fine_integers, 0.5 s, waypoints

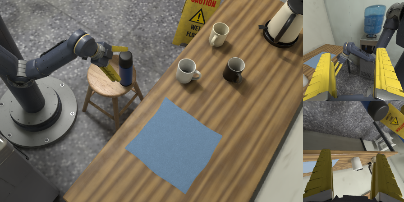R 603 -136 873, 62 14 -77, 16 94 31, 110. L 470 76 1157, -20 -98 -7, -98 20 6, 110. Camera 673 -875 2003, 5 45 -89, 100 3 7
60260,-13573,87330,3366,24552,3188,11012,47020,7563,115659,11344,-13161,9856,11012

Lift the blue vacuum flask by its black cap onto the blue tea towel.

56931,534,75335,-4447,24730,1613,11014,47018,7574,115659,11349,-13158,9863,11015
